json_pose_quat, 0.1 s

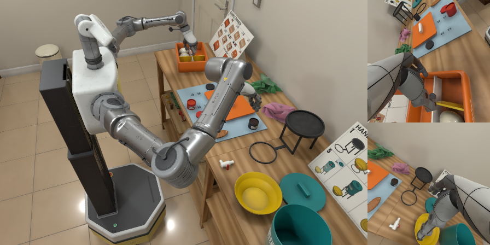R 553 -330 1241, 0 0 -100, 100 0 0, 104, tips 9 -10 133, 25 112 135, 7 113 135, -11 113 131. L 622 513 980, 7 20 -98, -40 90 15, 30, tips 14 -17 126, 17 -81 124, 7 -47 80, -11 -44 71. Base. Camera 144 -972 1919, 20 66 -72, 96 -28 0
{"right": {"position": [0.553, -0.330, 1.241], "rotation": [0.000, -0.707, -0.707, 0.001], "gripper": 0.104, "thumb": [0.009, -0.010, 0.133], "index": [0.025, 0.112, 0.135], "middle": [0.007, 0.113, 0.135], "ring": [-0.011, 0.113, 0.131]}, "left": {"position": [0.622, 0.513, 0.980], "rotation": [0.057, -0.202, 0.974, 0.089], "gripper": 0.030, "thumb": [0.014, -0.017, 0.126], "index": [0.017, -0.081, 0.124], "middle": [0.007, -0.047, 0.080], "ring": [-0.011, -0.044, 0.071]}, "base": [0.000, 0.000, 0.000]}

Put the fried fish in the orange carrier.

{"left": {"position": [0.622, 0.456, 0.980], "rotation": [0.053, -0.185, 0.978, 0.076], "gripper": 0.029, "thumb": [0.015, -0.019, 0.122], "index": [0.016, -0.081, 0.123], "middle": [0.007, -0.047, 0.081], "ring": [-0.011, -0.044, 0.072]}}
